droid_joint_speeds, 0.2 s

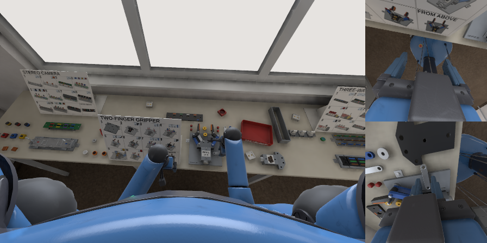R joints 0 -6 102 0 -96 92, 399 -216 49, 0 0 -100, -100 4 0, 26. L joints -30 -19 124 0 -106 28, 282 98 112, 0 0 -100, -4 -100 0, 94. Torso joints 776. Base. Camera 98 2 886, 51 1 -86, 2 -100 0

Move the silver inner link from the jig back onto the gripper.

[-0.01, 0.00, -0.10, 0.00, 0.10, 0.01, 0.72, 0.00, 0.00, 0.00, 0.00, 0.00, 0.00, 0.00, 0.000, 0.000, 0.000, 0.00]
